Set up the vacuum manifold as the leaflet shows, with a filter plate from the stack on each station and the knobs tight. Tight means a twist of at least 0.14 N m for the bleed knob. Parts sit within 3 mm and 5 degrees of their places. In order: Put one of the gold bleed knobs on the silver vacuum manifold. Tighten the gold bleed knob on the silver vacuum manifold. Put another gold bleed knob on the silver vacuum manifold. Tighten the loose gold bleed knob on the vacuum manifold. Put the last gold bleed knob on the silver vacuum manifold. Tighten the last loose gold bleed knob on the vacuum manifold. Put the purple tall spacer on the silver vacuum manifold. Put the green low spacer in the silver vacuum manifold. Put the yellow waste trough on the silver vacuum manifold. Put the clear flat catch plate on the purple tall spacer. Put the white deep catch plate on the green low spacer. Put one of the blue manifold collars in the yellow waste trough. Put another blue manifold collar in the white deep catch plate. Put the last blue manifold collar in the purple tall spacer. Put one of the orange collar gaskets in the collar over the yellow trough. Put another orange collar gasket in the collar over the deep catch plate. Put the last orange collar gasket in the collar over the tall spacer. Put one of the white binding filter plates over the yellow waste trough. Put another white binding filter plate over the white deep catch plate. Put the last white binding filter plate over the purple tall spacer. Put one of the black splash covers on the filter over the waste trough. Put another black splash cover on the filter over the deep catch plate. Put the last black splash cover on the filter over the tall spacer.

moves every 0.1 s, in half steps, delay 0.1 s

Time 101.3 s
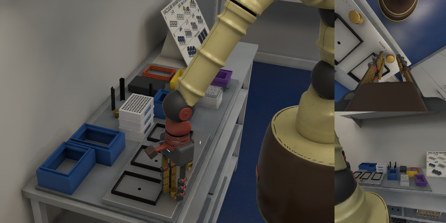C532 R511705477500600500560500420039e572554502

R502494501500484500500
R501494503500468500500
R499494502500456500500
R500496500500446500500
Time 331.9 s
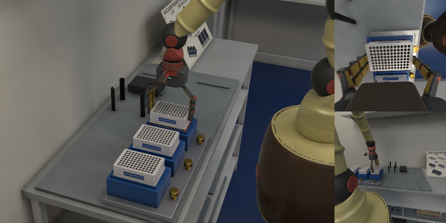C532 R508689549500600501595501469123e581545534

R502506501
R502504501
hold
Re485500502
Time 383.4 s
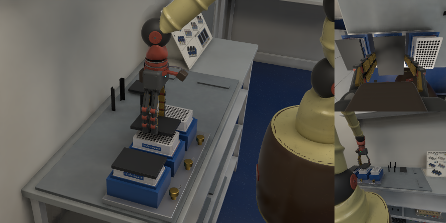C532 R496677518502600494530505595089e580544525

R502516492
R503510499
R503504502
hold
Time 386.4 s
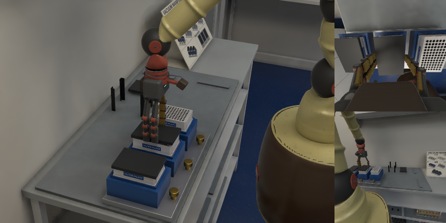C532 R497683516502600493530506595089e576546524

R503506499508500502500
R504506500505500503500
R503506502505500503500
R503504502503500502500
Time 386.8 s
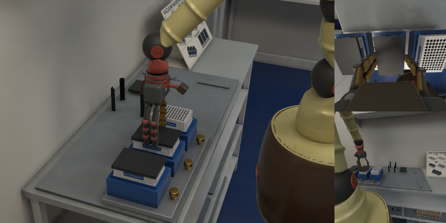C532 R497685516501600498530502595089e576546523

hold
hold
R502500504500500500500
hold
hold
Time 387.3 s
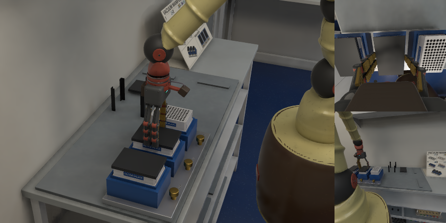C532 R497686516500600500530500595089e576546523

hold
R503498502500500500514
R502498501500500500512
hold
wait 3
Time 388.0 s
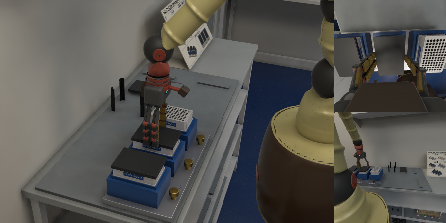C532 R497686516501600500530500595094e576546523

hold
R503496502
hold
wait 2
R501484505
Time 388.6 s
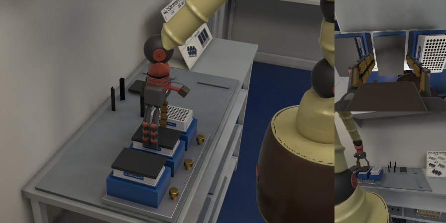C532 R498686516500600500530500595101e576546523

R503470511500500500505
R501446526
R500432539
R496442558
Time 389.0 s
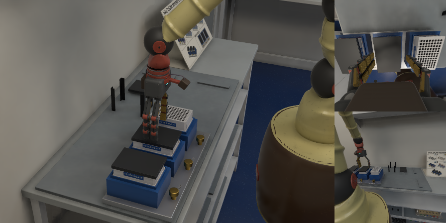C532 R497677521500600500530500595102e581543524

R494464573
R491488590
R487498604
R490504615500500500500
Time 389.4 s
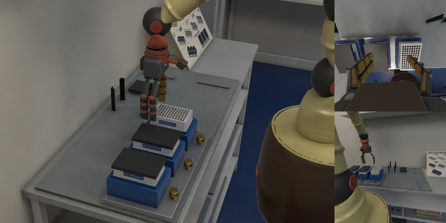C532 R495673537501600500530500595106e581542531

R491504620
R492506623
R490506622
R491508620
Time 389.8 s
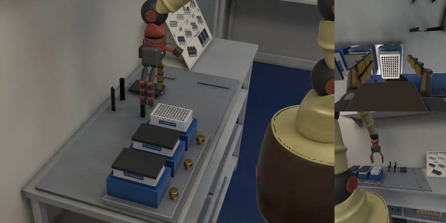C532 R493675562500600499530501595106e577545540

R489508619
R487508618
R487508618
R489508619
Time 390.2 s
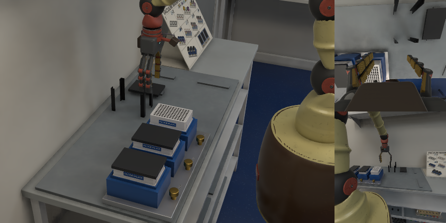C532 R490677586501600499530501595106e572550551

R489508619
R490506618
R490506615
R488512614
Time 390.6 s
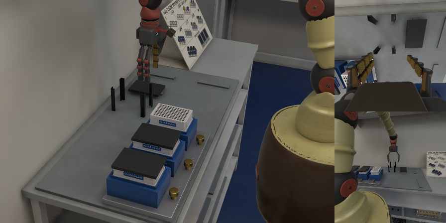C532 R488679610500600499530501595106e567557564

R487524611
R487544599
R492562584
R494582564
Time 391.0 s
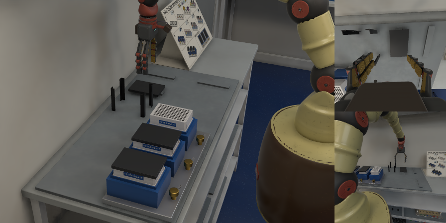C532 R485687631501600498530501595106e561569576

R495588551
R498584531
R499570518
R500548504
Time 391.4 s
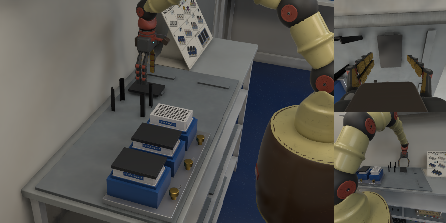C532 R485704639501600499530501595106e556581584

R500530500
hold
R502502497
hold
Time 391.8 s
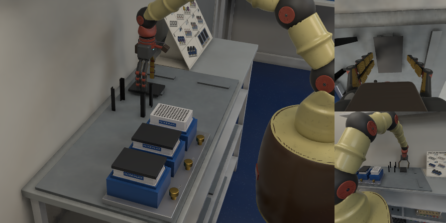C532 R484709640500600500530500595106e555583585

hold
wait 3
R500496496
R500496493
hold
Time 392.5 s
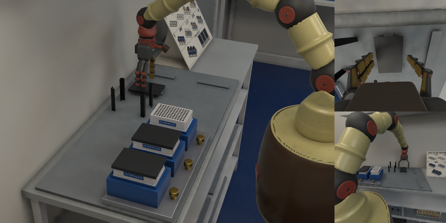C532 R484709639500600500530500595106e555583584

hold
hold
R504504498
R505512496
R505516496
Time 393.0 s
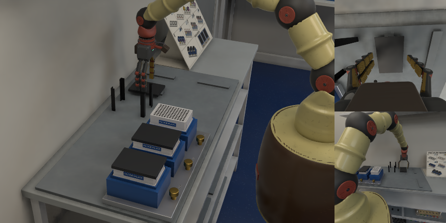C532 R484710639500600500530500595106e554583584

R502510497
hold
R502498497
R502498497501500503476
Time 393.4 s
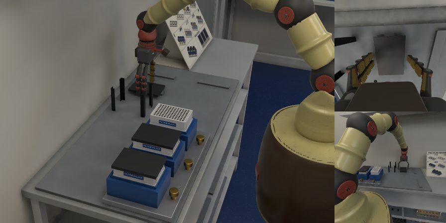C532 R484712639500600500530500595106e554584585

hold
R503496499
hold
hold
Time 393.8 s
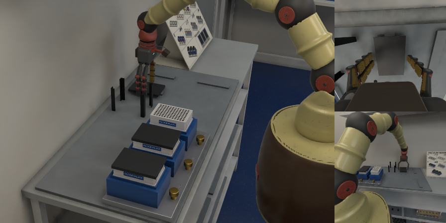C532 R484712639499600500530500595104e554584585

hold
hold
hold
hold
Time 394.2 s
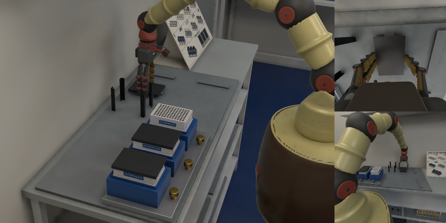C532 R484712639499600500530500595089e554584585

hold
R502494497500500500504
R502488497
R502478497
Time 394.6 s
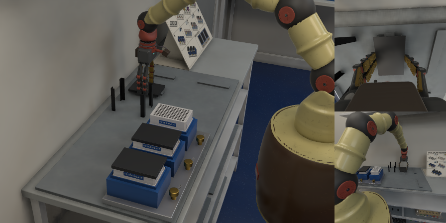C532 R484712639499600500530500595089e554584585

R502470497
R502466497
R501472498
R501478498
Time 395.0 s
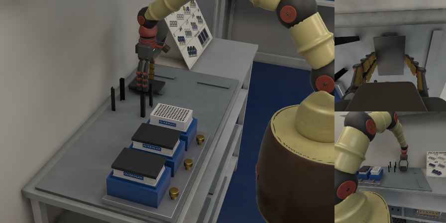C532 R484707638499600500530500595089e556581583

R501488498
hold
hold
hold
R504484498
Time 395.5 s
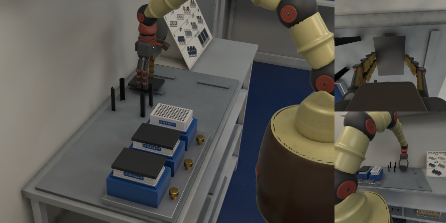C532 R484706638499600500530501595089e556580583

R504468493
R505438484498500499500
R509418473
R513410459
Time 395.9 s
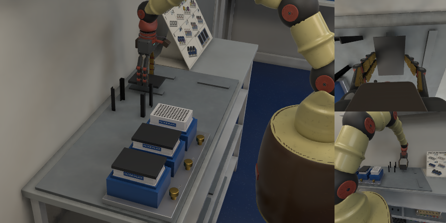C532 R485698637500600499530501595089e559574580

R519420444498502499500
R524442428497502498500
R527462416
R529480401
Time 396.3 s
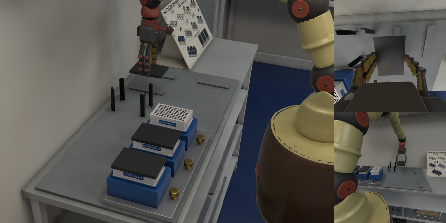C532 R488684625500600498531502595089e565562571

R530484392497500498500
R533488387
R534486388
R534488388497500498500
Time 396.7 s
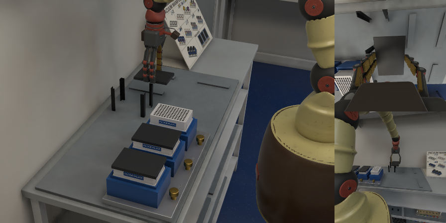C532 R494682604501600498531502595089e571553559

R532488388
R530488387
R530484387496500500500
R532486388
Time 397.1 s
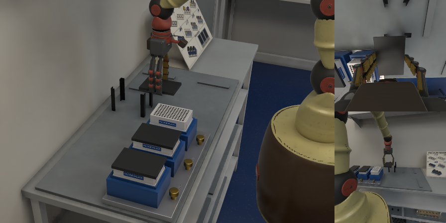C532 R500680581501600497531503595089e578547548

R531488393
R529488405497500498500
R526490418
R523492434
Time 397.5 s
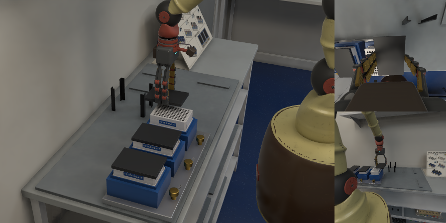C532 R506678561502600496531504595089e584542539

R519496449496500500500
R513502466
R511512478
R505514491
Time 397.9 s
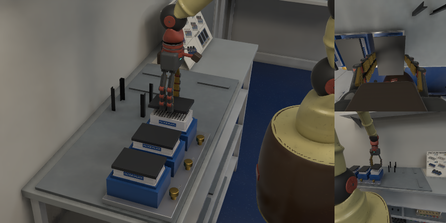C532 R509679551502600494531505595089e586542536

R501510498
hold
hold
hold
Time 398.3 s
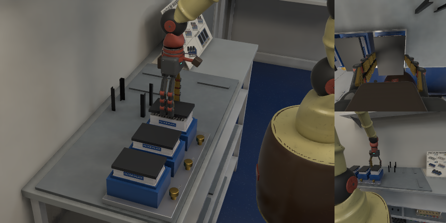C532 R509681550502600494531505595089e585542536

hold
R502498501
hold
hold
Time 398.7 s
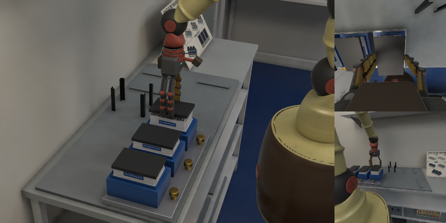C532 R509681550502600494531505595089e585542536

hold
hold
hold
R503498502
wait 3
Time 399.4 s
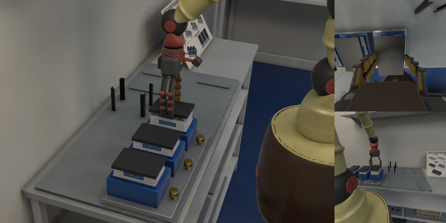C532 R509681550502600494531505595089e585542537

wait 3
R500498500
R500500500
R500502500
R501502498
R503504499
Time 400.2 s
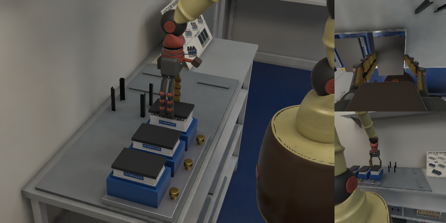C532 R509682550502600494531505595089e585543537

R503504499
R503504499
R502502497
R502504497502500501500
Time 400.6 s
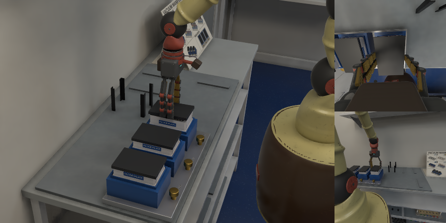C532 R509683550502600494531505595089e584543537

R502504497505500503500
R503504499508500502500
R503504499508500502500
R502506501
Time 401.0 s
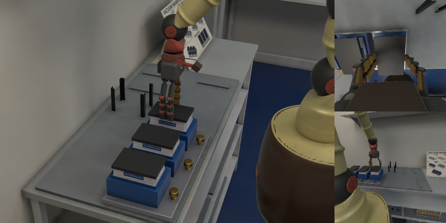C532 R509684549501600498531502595089e584543535

R501506503503500502500
R501502503
R502498501502500501500
hold
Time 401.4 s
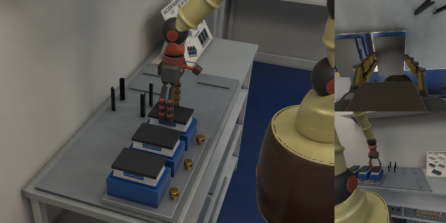C532 R509686550500600500531500595089e584543535

hold
R502498501500500500514
R502498501500500500512
hold
hold
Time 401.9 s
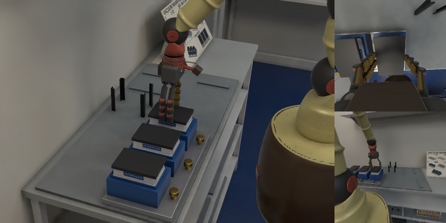C532 R509686550500600500531500595093e584543535

hold
hold
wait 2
R507486500
R514470499
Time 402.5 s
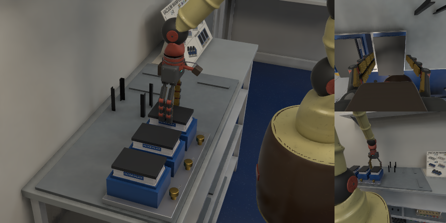C532 R509686550500600500531500595101e584543535

R529444499
R546422497500500500531
R559416498
R566422500
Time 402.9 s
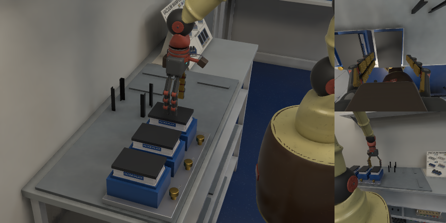C532 R515674549499600500531500595101e598537532

R558440500499500497500
R548460498
R529478499
R516490500
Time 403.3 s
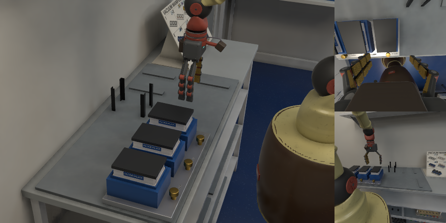C532 R526664548499600500531500595127e610534530

hold
hold
hold
hold
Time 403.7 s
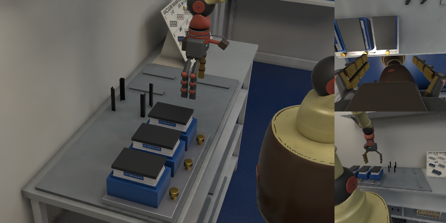C532 R527663548500600500531500595132e611533530

hold
hold
hold
hold
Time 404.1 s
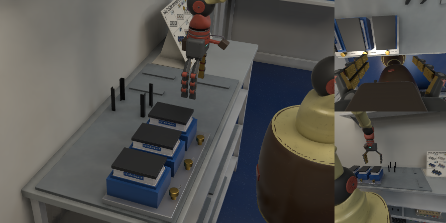C532 R527663548500600500531500595132e611533530

hold
hold
hold
hold
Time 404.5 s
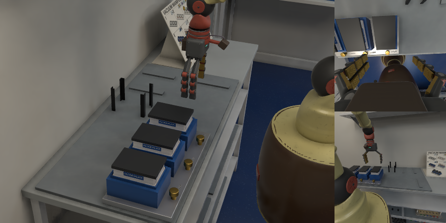C532 R527663548500600500531500595132e611533530

done
